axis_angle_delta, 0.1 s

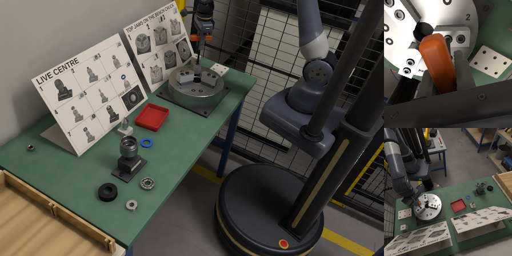R 522 176 216, 0 -1 -100, 88 -48 0, 20. Base. Camera -291 1123 863, 47 -57 -67, -70 -71 11

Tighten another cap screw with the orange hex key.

position: -0.1 0.0 -0.1; rotation: 0.02 0.00 -1.00 29.5; gripper: 0.0
base: 0.0 0.0 0.0
